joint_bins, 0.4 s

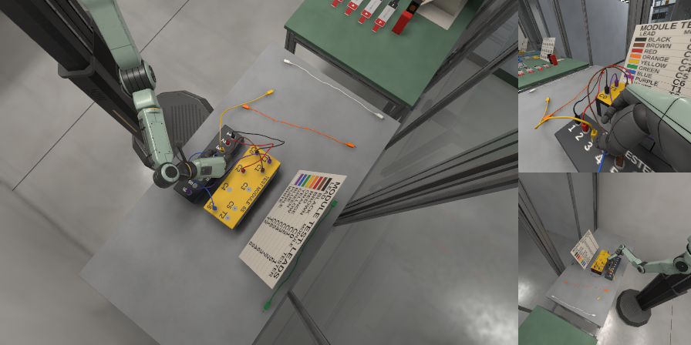R joints 79 24 64 50 -96 -46, 348 -419 113, 19 58 -79, 95 -31 0, 14, tips 20 32 149, 21 79 150, 8 52 89, -13 48 80. Torso joints 826. Base. Camera 455 -776 1289, 3 22 -98, 99 -11 0

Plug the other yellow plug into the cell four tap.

129 129 131 128 125 131 27 128 130 128 128 127 128 128 128 128 128 128 128 128 128 128 128
